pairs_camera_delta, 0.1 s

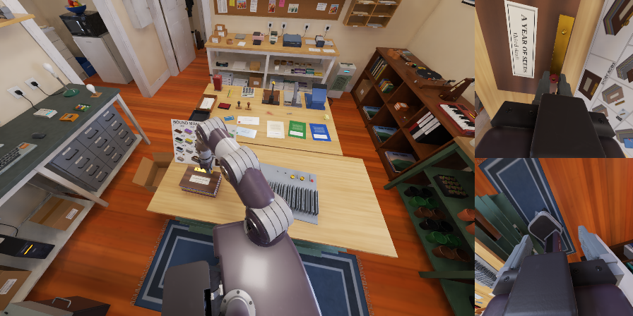R 382 713 237, 1 60 80, -41 73 -55, 94. L -172 74 972, 0 59 81, 23 -79 57, 19. Base. Head 80 53. Camera 921, 0 -60 -80

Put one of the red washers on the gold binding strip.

R: position x=+0 y=+0 z=+0 rotation rx=-0.1 ry=+0.0 rz=+0.0 | L: position x=+0 y=+1 z=+2 rotation rx=-0.1 ry=+0.0 rz=+0.0 grip=-19
